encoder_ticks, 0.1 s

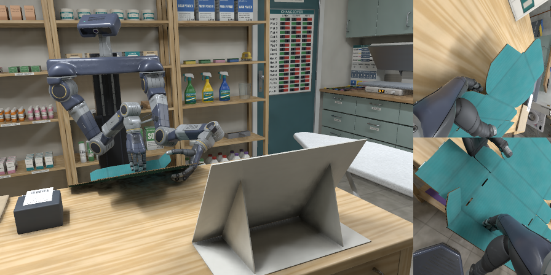R joints -68 32 30 97 -28 -109 28, 368 60 885, -34 0 -94, 94 -1 -34, 96, tips 15 -12 123, 21 106 124, 4 106 125, -13 107 122, -28 104 102. L joints 3 42 26 60 42 -99 51, 595 140 935, -7 -100 -4, -59 1 81, 81, tips 15 1 124, 21 -94 125, 4 -95 125, -13 -95 121, -28 -96 106. Torso joints 580. Base. Camera 1773 -190 1347, -90 36 -25, 38 92 -3
1275,2406,2385,3157,1731,804,2368,96,15,-12,123,21,106,124,4,106,125,-13,107,122,-28,104,102,2083,2523,2350,2735,2526,921,2628,81,15,1,124,21,-94,125,4,-95,125,-13,-95,121,-28,-96,106,580,0,0,2048

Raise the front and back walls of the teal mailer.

1264,2386,2378,3173,1725,825,2382,96,15,-12,123,21,106,124,5,108,125,-13,107,122,-28,104,102,2083,2523,2349,2735,2526,921,2628,80,15,1,124,21,-94,125,4,-94,126,-13,-95,121,-27,-96,107,580,0,0,2048
